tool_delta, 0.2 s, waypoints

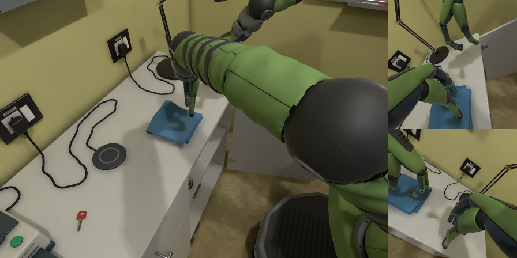R 98 464 722, 7 100 -3, -91 7 41, 40, tips 15 14 147, 23 68 144, 6 68 144. L -11 491 576, 0 99 -12, 10 -12 -99, 42, tips 15 -12 146, 23 -69 144, 6 -69 144. Camera 1379, 0 72 70, 100 0 0

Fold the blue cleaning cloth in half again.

R500500500500500500499t500500500i500500500m500500500 L513487510499498526498t500499500i500500500m500500500
